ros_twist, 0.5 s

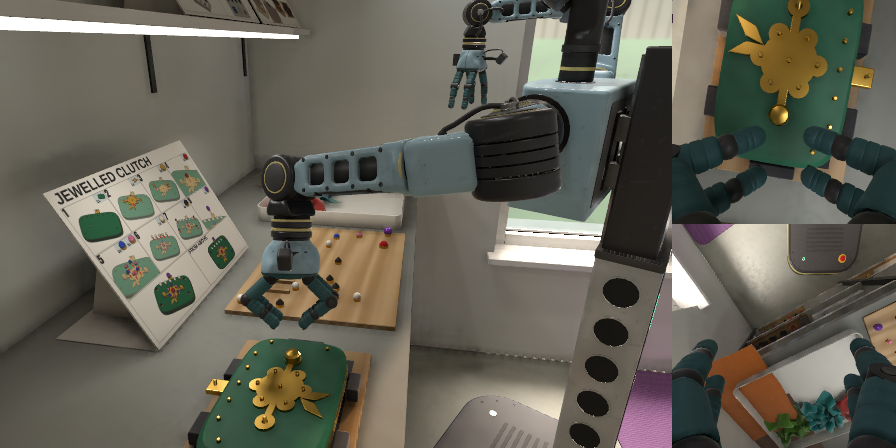R 365 -247 327, 0 0 -100, 0 100 0, 112, tips 19 -66 131, 19 66 131, -19 66 131, -19 -66 131. L 241 593 86, -20 27 -94, 80 60 0, 26, tips 19 21 109, 19 -21 109, -19 -22 109, -19 21 109. Base. Camera -167 1001 476, 58 -73 -36, -78 -62 0

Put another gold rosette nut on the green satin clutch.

right_twist: {linear: {x: 0.001, y: 0.000, z: 0.000}, angular: {x: 0.00, y: 0.00, z: 0.00}}
right_gripper: {position: 0.112}
right_thumb: {thumb_x: 0.000, thumb_y: 0.000, thumb_z: 0.000}
right_index: {index_x: 0.000, index_y: 0.000, index_z: 0.000}
right_middle: {middle_x: 0.000, middle_y: 0.000, middle_z: 0.000}
right_ring: {ring_x: 0.000, ring_y: 0.000, ring_z: 0.000}
left_twist: {linear: {x: 0.150, y: -0.170, z: -0.012}, angular: {x: -0.11, y: -0.09, z: 0.38}}
left_gripper: {position: 0.026}
left_thumb: {thumb_x: 0.000, thumb_y: 0.000, thumb_z: 0.000}
left_index: {index_x: 0.000, index_y: 0.000, index_z: 0.000}
left_middle: {middle_x: 0.000, middle_y: 0.000, middle_z: 0.000}
left_ring: {ring_x: 0.000, ring_y: 0.000, ring_z: 0.000}
cmd_vel: {linear: {x: 0.000, y: 0.000}, angular: {z: 0.000}}
